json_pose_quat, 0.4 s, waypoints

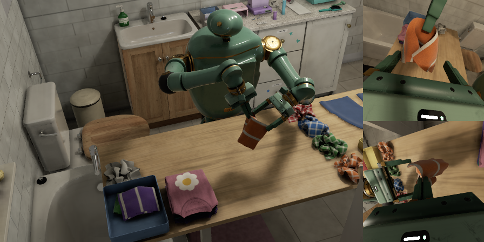R 590 -82 323, 16 33 -93, 9 -94 -32, 2. L 580 -17 273, 3 -86 -50, -100 -4 0, 110. Base. Camera 1690 -587 1243, -77 16 -62, 26 96 -7
{"right": {"position": [0.590, -0.082, 0.323], "rotation": [0.166, -0.981, -0.033, -0.089], "gripper": 0.002}, "left": {"position": [0.580, -0.017, 0.273], "rotation": [0.347, 0.625, -0.601, 0.359], "gripper": 0.110}, "base": [0.000, 0.000, 0.000]}

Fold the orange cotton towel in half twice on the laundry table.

{"right": {"position": [0.590, -0.083, 0.323], "rotation": [0.166, -0.982, -0.033, -0.089], "gripper": 0.004}, "left": {"position": [0.580, -0.018, 0.274], "rotation": [0.343, 0.627, -0.603, 0.355]}}
